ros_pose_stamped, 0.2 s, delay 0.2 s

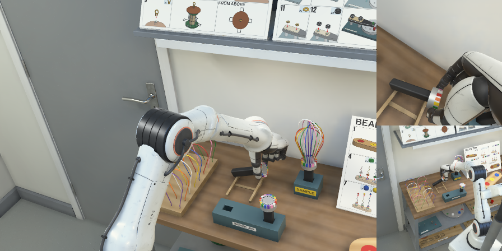R 708 -286 51, 3 6 -100, 95 -31 1, 27, tips 21 32 177, 22 98 178, 9 63 90, -14 59 80, -31 59 73. Base. Camera -477 -362 1098, 79 21 -57, 15 -98 -14
pose: {position: {x: 0.7084, y: -0.2859, z: 0.0505}, orientation: {x: -0.809, y: -0.587, z: -0.031, w: 0.017}}
gripper: {position: 0.0271}
thumb: {thumb_x: 0.0214, thumb_y: 0.0325, thumb_z: 0.1767}
index: {index_x: 0.0219, index_y: 0.0982, index_z: 0.1779}
middle: {middle_x: 0.0090, middle_y: 0.0635, middle_z: 0.0898}
ring: {ring_x: -0.0142, ring_y: 0.0589, ring_z: 0.0805}
little: {little_x: -0.0308, little_y: 0.0594, little_z: 0.0728}
base: {forward: 0.0000, left: 0.0000, turn_left: 0.000}

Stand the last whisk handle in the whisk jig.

pose: {position: {x: 0.7214, y: -0.2421, z: 0.1029}, orientation: {x: -0.809, y: -0.587, z: -0.030, w: 0.019}}
gripper: {position: 0.0124}
thumb: {thumb_x: 0.0224, thumb_y: 0.0451, thumb_z: 0.1745}
index: {index_x: 0.0225, index_y: 0.0867, index_z: 0.1761}
middle: {middle_x: 0.0090, middle_y: 0.0644, middle_z: 0.0893}
ring: {ring_x: -0.0150, ring_y: 0.0617, ring_z: 0.0790}
little: {little_x: -0.0305, little_y: 0.0598, little_z: 0.0719}
base: {forward: 0.0003, left: 0.0002, turn_left: 0.000}
